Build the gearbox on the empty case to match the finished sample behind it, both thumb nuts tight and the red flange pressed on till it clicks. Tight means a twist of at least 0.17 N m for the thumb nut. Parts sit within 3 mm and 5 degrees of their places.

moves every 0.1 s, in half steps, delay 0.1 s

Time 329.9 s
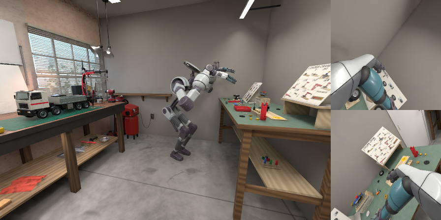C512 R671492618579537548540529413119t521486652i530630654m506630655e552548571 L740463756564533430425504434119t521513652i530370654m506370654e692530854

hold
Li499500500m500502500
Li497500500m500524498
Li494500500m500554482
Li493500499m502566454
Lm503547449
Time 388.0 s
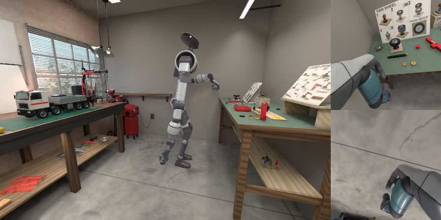C512 R488704578445513418517598504006t524540633i526577635m508554593e540559618 L703534806485598487402484492006t524461633i527423635m509446593e581503851

L435560479520522501500e445494495
L434576473511516506500e451498491
L441588468504512511500e459502493
L449596464501510511500
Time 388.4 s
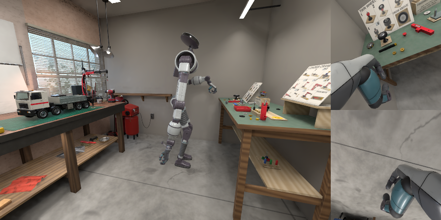C512 R488704578445513418517598504006t524540633i526577635m508554593e540559619 L689547802484599502401484505006t524461633i527423635m509446593e570502850

L460600460501510511500
L468604457501510511500
L474606456500510510500
L475606454500508510500
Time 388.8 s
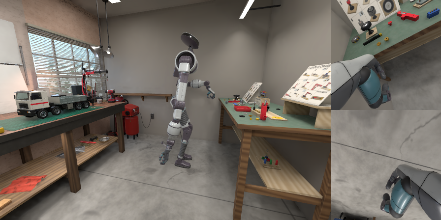C512 R488704578445513418517598504006t524540633i526577635m508554593e540559618 L681568794476597505404475511006t524461633i527423635m509446593e567505848

L474606456501508508500
R500500500 L474604456501508508500
L472604455501508508500
L473604453501508508500
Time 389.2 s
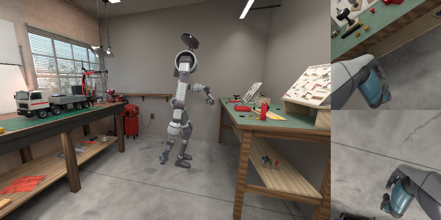C512 R488704578445513418517598504006t524540633i526577635m508554593e540559618 L676590785469595507407468517006t524461633i527423635m509446593e570511844

L473604453501510508500
L474604456501510508500
L476596460501508508500
L479586463499506507500
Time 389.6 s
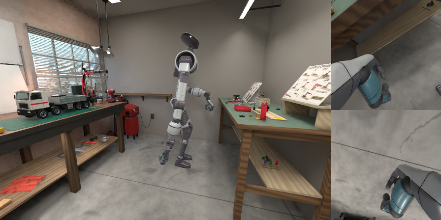C512 R488704578445513418517598504006t524540633i526577635m508554593e540559618 L670611776463592511410462522006t524461633i527423635m509446593e573521837

L482568471499506504500
L486550479500504503500
L494526488
hold
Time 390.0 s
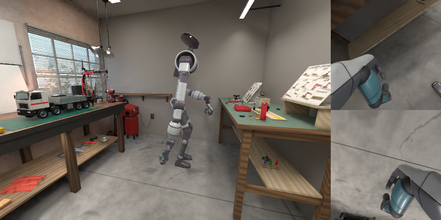C512 R488704578445513418517598504006t524540633i526577635m508554593e540559618 L667625770460591512413458525006t524461633i527423635m509446593e574529830

L500500500500500500500
L499500502
hold
R499500502
R497500507500502500500
R493500515502504501500
R491500524502508501500
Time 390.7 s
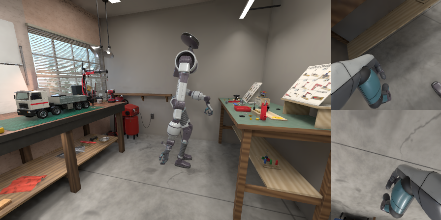C512 R488704579444513418517598504006t524540633i526577635m508554593e540559618 L667625770460591512413458525006t524461633i527423635m509446593e574529830

R488500531502510501500
R488500541504512501500
R487500548504516501500e494494482
R493500553504518501500e492494484
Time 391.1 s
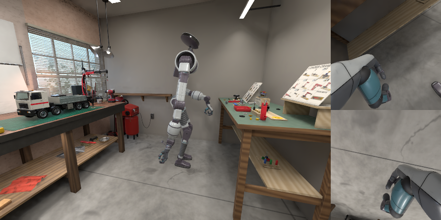C512 R485704586439514422517599504006t524540633i526577635m508554593e540559617 L667625770460591512413458525006t524461633i527423635m509446593e574529830

R498500563506520502500e493494487
R507500565507520501500e494494482
R518498568506522499500e492492481
R529500572507524498500e493492479
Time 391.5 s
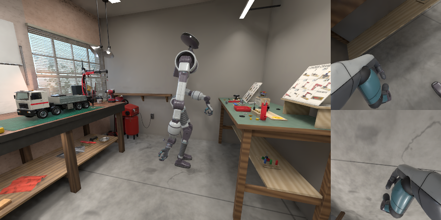C512 R485704598429516431517598506006t524540633i526577635m508554593e538557613 L667625770460591512413458525006t524461633i527423635m509446593e574529830

R546500570508526496500e493492477
R561498564508526493500e493490474
R579496558506526492500e493490474
R595494548507526491500e494488472
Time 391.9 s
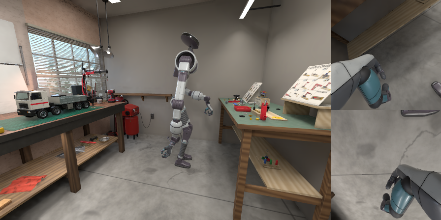C512 R493704613419522446521597508006t524540633i526577635m508554593e537556608 L667625770460591512413458525006t524461633i527423635m509446593e574529830

R607490542509528489500e490488471
R617484532508528486500e485484470
R618476528508530483500e478484470
R622470523508530481500e472480470
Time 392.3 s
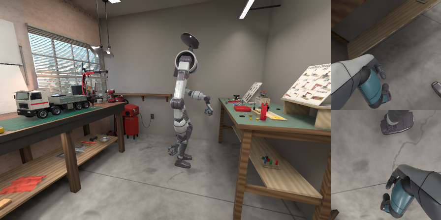C512 R515702623412531463530595509006t524540633i526577635m508554593e535553602 L667625770460591512413458525006t524461633i527423635m509446593e574529830

R627460511506530479500e468480469 L500500500
R632452498506530477500e467478471
R633444481506530477500e464474468
R632434470506528474500e462472470
